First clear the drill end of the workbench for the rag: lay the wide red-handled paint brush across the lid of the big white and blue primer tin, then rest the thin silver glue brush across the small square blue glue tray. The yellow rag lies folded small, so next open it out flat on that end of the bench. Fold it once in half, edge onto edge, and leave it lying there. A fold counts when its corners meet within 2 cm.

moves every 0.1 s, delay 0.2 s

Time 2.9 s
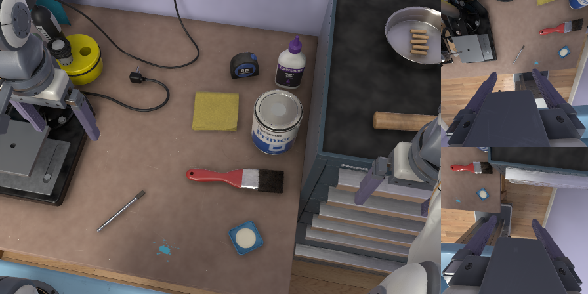C563 R558648301500600500598500481080e522551247 L437652334500600500598500481080e430551271

hold
R496500502500502500500
R490500506500505500497
R484501510500509500500
R479502513500511500495
R475504514500512500505
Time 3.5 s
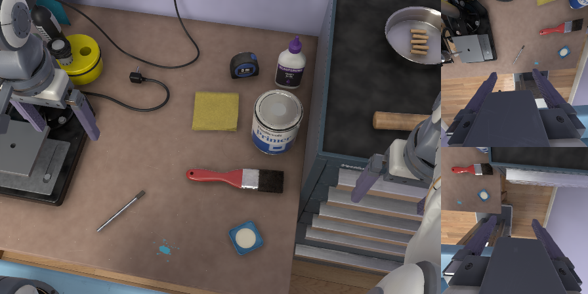C563 R555648302500600500597500476080e522551247 L437652334500600500598500481080e430551271

R473505516500513500490
R471507517500515501500
R470509518501516501500
R468512519501517500500
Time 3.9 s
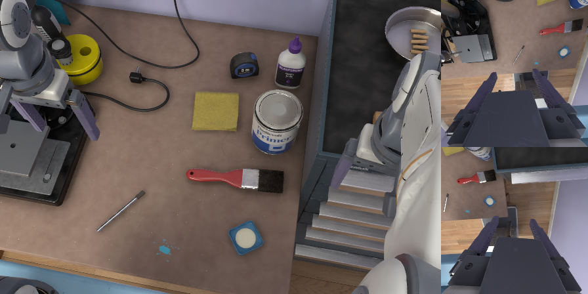C563 R547650308500600500592500461070e522551249 L437652334500600500598500481080e430551271

R467515520501518500500
R467517521500519500500
R468519521500519501496
R468520521500520501500
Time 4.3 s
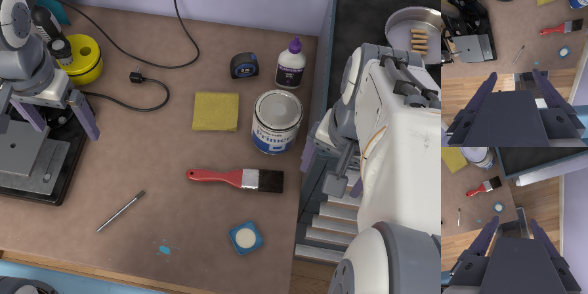C563 R536655314501600500582499443070e522551254 L437652334500600500598500481080e430551271

R468522522501520501497
R469523522501520500500
R470523523501521500497
R471525522500521500500
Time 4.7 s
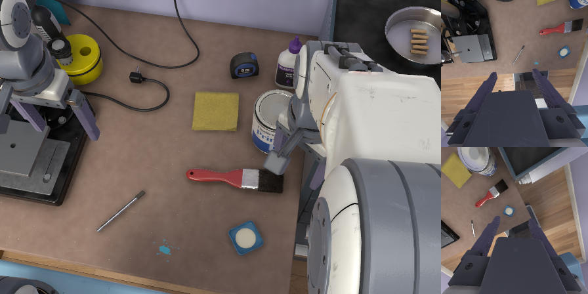C563 R525662322501600500567500425064e521553264 L437652334500600500598500481080e430551271

R472528521500521501500
R473532520500520501500
R474534521501520501495
R475537520501519500500
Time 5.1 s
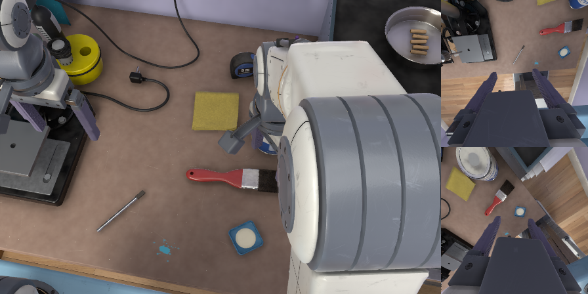C563 R515671329500600500546499411061e518557276 L437652334500600500598500481080e430551271

R476539519501519500500
R478541517501519500500
R480543516500518500497
R482543515500517500507
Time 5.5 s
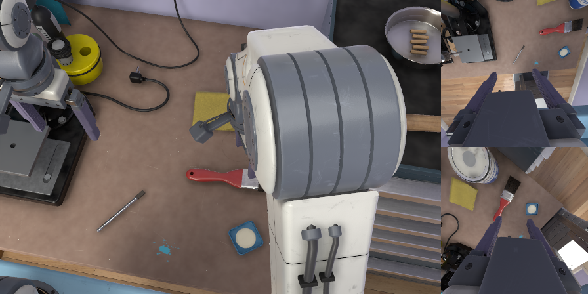C563 R507684336501600500525500403056e513565289 L437652334500600500598500481080e430551271

R483543515500516501500
R484541514501515501500
R486540513501514500497
R488536511501512500500
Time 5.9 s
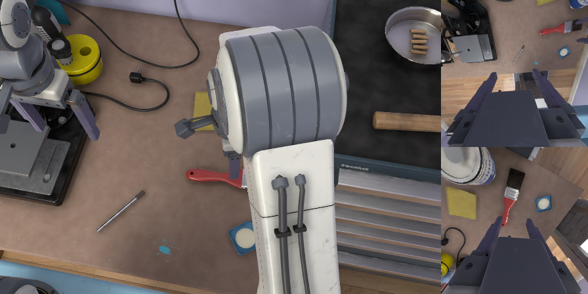C563 R501699341500600500506499400053e509575301 L437652334500600500598500481080e430551271

R490533509501511500500
R492524507500508500500
R495514504500505500500
hold
